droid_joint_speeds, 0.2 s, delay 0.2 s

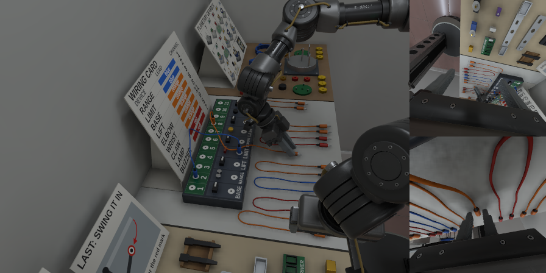R joints 90 0 -124 71 -68 47 -17, 437 -66 23, -61 5 -79, -8 -100 0, 22. L joints 140 76 -126 123 -75 33 51, 380 392 244, 0 -42 -91, 100 0 0, 100. Torso joints 711. Base. Camera 469 762 739, 23 -75 -63, -97 -23 -8

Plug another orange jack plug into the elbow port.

[-0.01, -0.02, -0.02, -0.03, 0.00, 0.03, -0.02, 1.00, 0.00, 0.00, 0.00, 0.00, 0.00, 0.00, 0.00, 0.09, 0.000, 0.000, 0.000, 0.00]
